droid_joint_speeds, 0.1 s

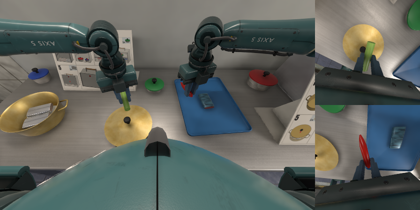R joints 103 38 -100 109 -81 84 -131, 422 -129 150, 0 0 -100, 35 -94 0, 17. L joints 105 39 -101 117 -80 84 -83, 384 122 153, 0 1 -100, 35 -94 0, 20. Torso joints 403. Base. Head 0 52. Camera 104 -1 474, 62 0 -79, 0 -100 0

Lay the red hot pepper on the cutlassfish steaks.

[0.00, 0.00, 0.00, 0.00, 0.00, 0.00, 0.00, 0.87, 0.00, 0.00, 0.00, 0.00, 0.00, 0.00, 0.00, 0.84, 0.000, 0.000, 0.044, 0.00, 0.00, 0.00]
